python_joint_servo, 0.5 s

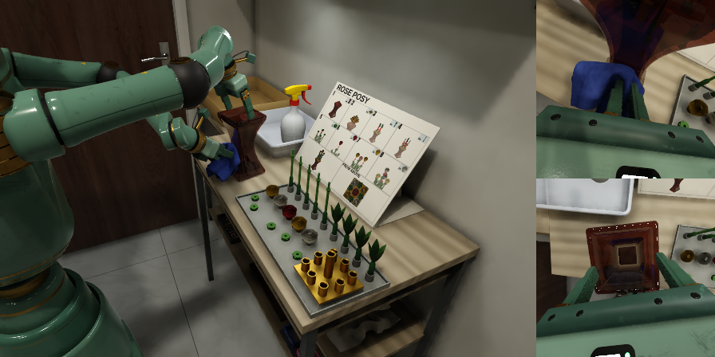R joints 104 9 -91 61 -129 95 -160, 659 -44 1020, 34 3 -94, 9 -100 0, 94. L joints 88 -1 -108 80 54 -94 133, 605 -47 890, 81 7 -58, 8 -100 0, 11. Torso joints 294. Base. Camera 102 -850 1393, 54 65 -53, 77 -64 1
right.servo_j([1.817, 0.150, -1.582, 1.058, -2.251, 1.651, -2.795])
right.gripper.move(0.094)
left.servo_j([1.543, -0.025, -1.878, 1.394, 0.941, -1.637, 2.326])
left.gripper.move(0.011)
torso.move(0.294)
base.move(0.000, 0.000, 0.000)

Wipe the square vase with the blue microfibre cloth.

right.servo_j([1.810, 0.154, -1.579, 1.055, -2.247, 1.645, -2.796])
left.servo_j([1.522, -0.009, -1.875, 1.365, 1.002, -1.550, 2.239])
left.gripper.move(0.007)
